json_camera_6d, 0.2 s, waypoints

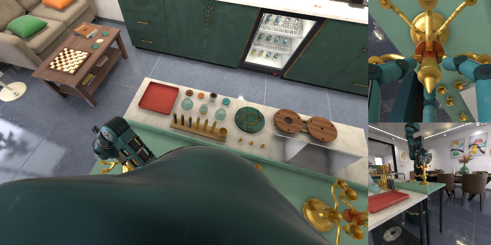R -283 141 697, 0 46 89, 97 -20 11, 41, tips 0 -29 152, 25 14 153, -25 14 153. Base. Camera 1719, 0 -46 -89
{"arm": {"position": [-0.283, 0.141, 0.697], "rotation": [-0.229, -0.866, 0.445, 0.973, -0.202, 0.107], "gripper": 0.041, "thumb": [0.000, -0.029, 0.152], "index": [0.025, 0.014, 0.153], "middle": [-0.025, 0.014, 0.153]}, "base": [0.000, 0.000, 0.000]}

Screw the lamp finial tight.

{"arm": {"position": [-0.283, 0.141, 0.697], "rotation": [-0.477, -0.782, 0.402, 0.879, -0.423, 0.221], "gripper": 0.042, "thumb": [0.000, -0.029, 0.152], "index": [0.025, 0.015, 0.152], "middle": [-0.025, 0.015, 0.152]}, "base": [0.000, 0.000, 0.000]}
